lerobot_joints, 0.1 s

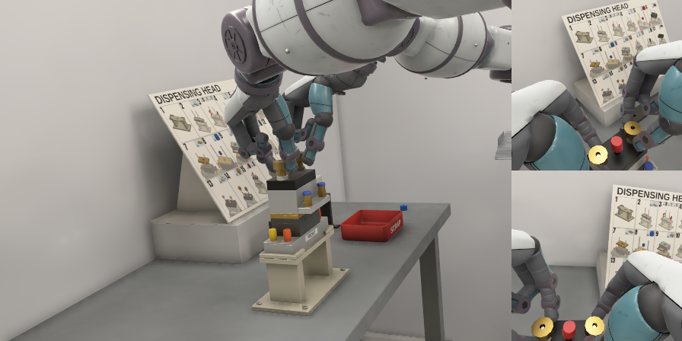R joints 131 10 -79 92 57 -83 100, 797 245 229, 8 38 -92, 98 -19 0, 10, tips 22 36 153, 23 78 154, 9 54 92. L joints -4 119 40 99 124 -42 18, 786 320 231, -8 -40 -91, -98 19 0, 10, tips 22 -37 153, 23 -80 155, 8 -54 92. Torso joints 280. Camera 199 1113 404, 61 -77 -18, -79 -60 -11
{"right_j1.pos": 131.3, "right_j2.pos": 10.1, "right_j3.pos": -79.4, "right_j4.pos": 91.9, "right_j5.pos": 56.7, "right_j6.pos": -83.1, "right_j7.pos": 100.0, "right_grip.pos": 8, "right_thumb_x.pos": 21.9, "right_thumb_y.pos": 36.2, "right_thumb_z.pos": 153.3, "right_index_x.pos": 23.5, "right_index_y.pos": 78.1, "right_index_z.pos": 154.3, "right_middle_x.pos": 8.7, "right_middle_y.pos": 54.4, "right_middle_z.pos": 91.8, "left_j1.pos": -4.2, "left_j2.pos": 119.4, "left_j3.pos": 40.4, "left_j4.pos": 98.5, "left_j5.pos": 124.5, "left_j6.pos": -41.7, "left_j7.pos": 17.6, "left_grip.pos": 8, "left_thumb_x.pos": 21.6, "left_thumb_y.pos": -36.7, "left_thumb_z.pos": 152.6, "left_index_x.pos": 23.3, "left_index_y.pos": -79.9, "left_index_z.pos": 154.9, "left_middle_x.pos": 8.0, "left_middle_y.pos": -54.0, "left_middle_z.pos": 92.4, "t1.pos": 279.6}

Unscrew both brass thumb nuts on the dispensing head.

{"right_j1.pos": 129.1, "right_j2.pos": 12.9, "right_j3.pos": -77.3, "right_j4.pos": 90.9, "right_j5.pos": 62.1, "right_j6.pos": -73.5, "right_j7.pos": 83.8, "right_grip.pos": 0, "right_thumb_x.pos": 22.8, "right_thumb_y.pos": 50.0, "right_thumb_z.pos": 149.3, "right_index_x.pos": 25.4, "right_index_y.pos": 66.1, "right_index_z.pos": 150.6, "right_middle_x.pos": 8.7, "right_middle_y.pos": 53.8, "right_middle_z.pos": 87.9, "left_j1.pos": 5.4, "left_j2.pos": 122.8, "left_j3.pos": 28.6, "left_j4.pos": 105.3, "left_j5.pos": 110.3, "left_j6.pos": -34.0, "left_j7.pos": 44.3, "left_grip.pos": 0, "left_thumb_x.pos": 22.6, "left_thumb_y.pos": -48.9, "left_thumb_z.pos": 149.6, "left_index_x.pos": 25.3, "left_index_y.pos": -67.6, "left_index_z.pos": 150.8, "left_middle_x.pos": 9.1, "left_middle_y.pos": -54.0, "left_middle_z.pos": 88.4, "t1.pos": 281.2}
